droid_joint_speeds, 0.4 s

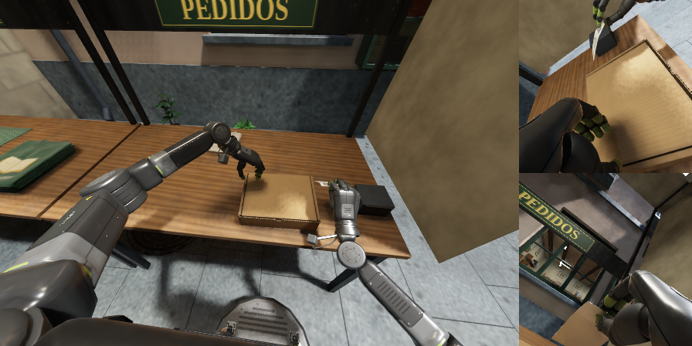R joints 1 36 -34 113 94 41 -71, 487 -196 997, 94 3 -34, 34 0 94, 0, tips 16 42 123, 21 53 125, 4 53 125, -12 48 121, -27 50 109. L joints 66 30 -65 74 89 -68 -41, 537 100 957, -2 3 -100, -24 97 3, 39, tips 15 -20 125, 21 -74 126, 4 -74 125, -12 -75 121, -27 -77 109. Torso joints 369. Base. Camera 73 9 1463, 69 8 -72, 11 -99 0

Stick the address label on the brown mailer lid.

[0.09, -0.37, -0.19, -0.08, -0.06, 0.03, -0.30, 1.00, 0.000, 0.000, 0.000, 0.000, 0.002, -0.001, 0.000, 0.000, 0.000, 0.000, -0.003, -0.002, 0.000, 0.000, 0.000, -0.01, -0.07, 0.02, -0.12, 0.07, -0.04, -0.22, 0.59, 0.000, 0.000, 0.000, 0.000, 0.000, 0.000, 0.000, 0.000, 0.000, 0.000, 0.000, 0.000, 0.000, 0.000, 0.000, 0.000, 0.000, 0.000, 0.000]
